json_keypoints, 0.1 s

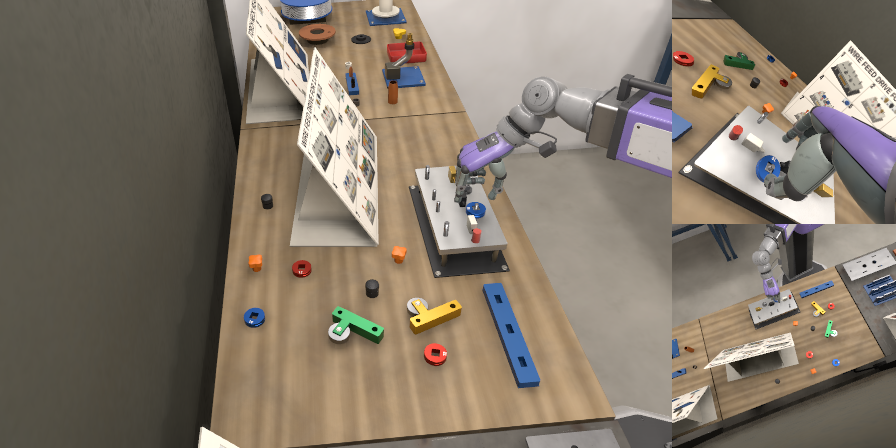R 421 -428 122, -2 2 -100, 99 -16 -2, 31, tips 15 13 122, 15 82 123, 7 36 86, -8 31 78, -18 32 70. Base. Camera 843 373 834, -12 -74 -67, -98 21 -5
{"arm": {"points": [423.2, -429.7, 241.5, 396.0, -423.7, 122.0, 446.7, -431.8, 121.1], "thumb": [14.5, 12.8, 122.1], "index": [15.3, 82.0, 123.1], "middle": [6.7, 36.2, 86.1], "ring": [-8.2, 30.9, 77.7], "little": [-18.2, 31.9, 70.0]}, "base": [0.0, 0.0, 0.000]}

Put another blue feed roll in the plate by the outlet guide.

{"arm": {"points": [463.4, -414.7, 248.0, 436.7, -409.2, 128.4, 487.1, -418.2, 127.7], "thumb": [14.6, 12.9, 122.1], "index": [15.3, 82.8, 123.0], "middle": [6.7, 36.3, 86.4], "ring": [-8.3, 30.8, 77.5], "little": [-17.9, 32.1, 70.4]}, "base": [0.2, 0.2, 0.000]}
